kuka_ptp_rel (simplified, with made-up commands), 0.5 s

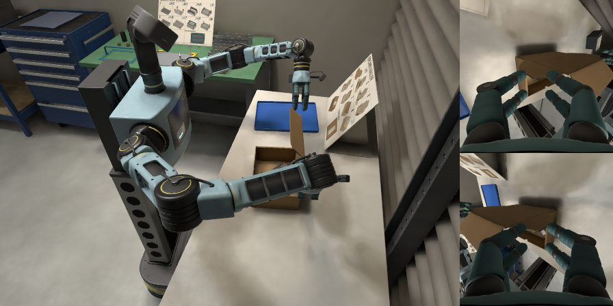R joints 114 51 -112 81 -40 74 -70, 535 -186 1031, -1 61 -79, 2 -79 -61, 30, tips 18 -23 131, 19 24 131, -19 23 131, -19 -23 131. L joints 78 54 -61 85 -67 88 -57, 526 198 1029, 2 -61 -79, 1 -79 61, 30, tips 19 23 131, 19 -23 131, -19 -23 131, -19 23 131. Torso joints 649. Base. Camera 437 -798 1687, -14 73 -67, 99 14 -6

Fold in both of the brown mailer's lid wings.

R: PTP_REL {A1 2.07, A2 2.93, A3 -5.67, A4 13.21, A5 -5.63, A6 -16.32, A7 14.61}
R: GRIP(30.2)
L: PTP_REL {A1 -4.71, A2 4.02, A3 -1.92, A4 12.59, A5 -6.76, A6 -13.28, A7 15.40}
L: GRIP(30.0)
